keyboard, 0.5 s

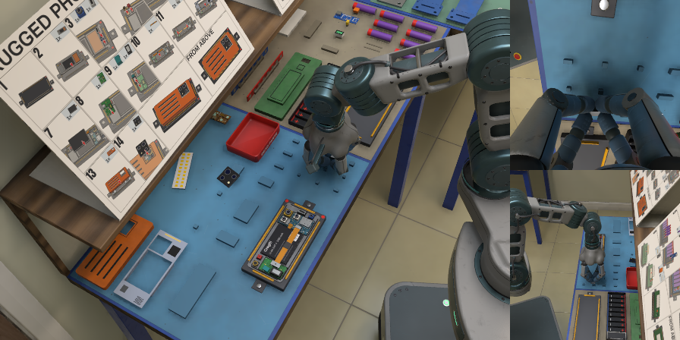R 88 1030 768, 7 98 16, -36 -13 93, 13, tips 0 -13 155, 14 0 155, 0 18 158, -19 0 158. Base. Camera 1061, -6 81 58, 100 8 0

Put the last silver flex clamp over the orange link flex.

> a1 r4 s1 k2 e1 j1 x13
